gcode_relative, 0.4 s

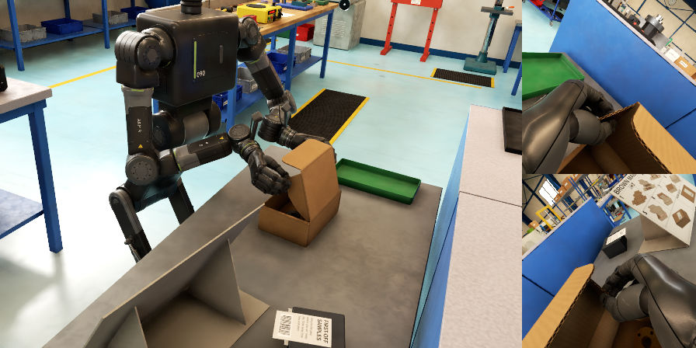R 434 -78 167, 93 24 -29, 25 -97 0, 0, tips 17 45 122, 20 61 125, 4 58 124, -13 55 122, -28 57 109. L 452 116 166, 84 -46 -29, -48 -88 -1, 0, tips 15 -46 122, 21 -59 125, 4 -61 124, -12 -60 121, -28 -57 109. Base. Camera 1011 -1076 776, -49 74 -46, 81 59 8

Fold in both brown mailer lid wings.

T1 G91 G1 X-5.2 Y2.1 Z0.3 A0.0 B-0.3 C-3.0 S0.0
T2 G91 G1 X5.7 Y1.6 Z0.2 A0.1 B0.1 C-3.2 S0.0
